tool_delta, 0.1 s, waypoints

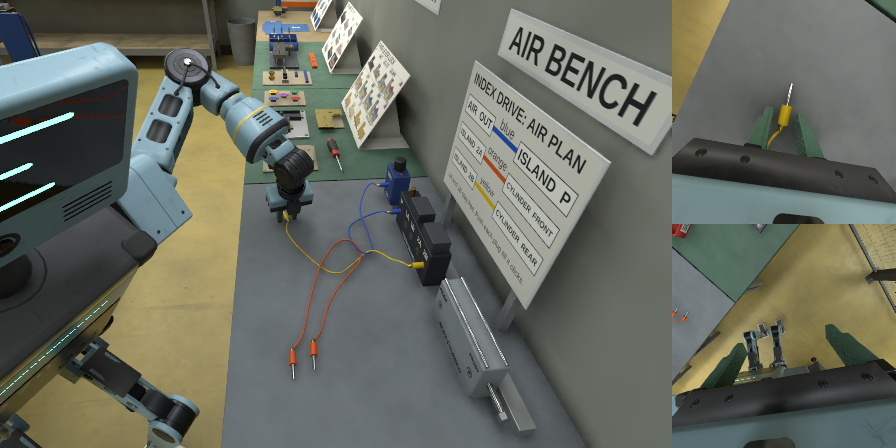R -257 295 -22, 0 100 0, -39 0 -92, 110. L -108 657 819, -15 94 32, 92 1 40, 30. Base. Camera 672, 3 64 77, 100 -4 0

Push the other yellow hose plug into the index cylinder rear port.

R500500500 L499500504501500500470 B500500500
